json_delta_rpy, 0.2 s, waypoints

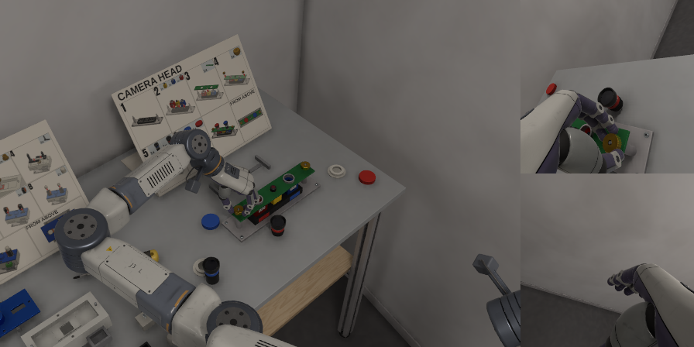R 519 43 274, 0 0 -100, 100 0 0, 96, tips 15 -12 123, 21 106 124, 4 106 125, -13 107 122, -28 104 102. L 195 640 78, 1 0 -100, -93 36 0, 18, tips 18 -30 124, 24 -62 125, 6 -62 125, -10 -43 56, -22 -42 51. Base. Camera -17 -206 1097, 21 67 -72, 95 -30 0

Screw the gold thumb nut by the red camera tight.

{"right": {"position": {"x": 0.4, "y": -0.7, "z": -0.2}}, "left": {"position": {"x": -0.3, "y": -1.0, "z": 0.0}, "rotation": {"roll": 0.0, "pitch": 0.0, "yaw": -16.0}, "grip": 0.03, "thumb": {"thumb_x": -0.9, "thumb_y": -13.9, "thumb_z": -4.0}, "index": {"index_x": -1.4, "index_y": 7.8, "index_z": -2.5}, "middle": {"middle_x": 0.1, "middle_y": 5.2, "middle_z": -1.8}, "ring": {"ring_x": -0.2, "ring_y": -0.3, "ring_z": -0.1}, "little": {"little_x": 0.4, "little_y": 0.0, "little_z": -0.1}}, "base": {"forward": -0.1, "left": -0.1, "turn_left": 0.0}}
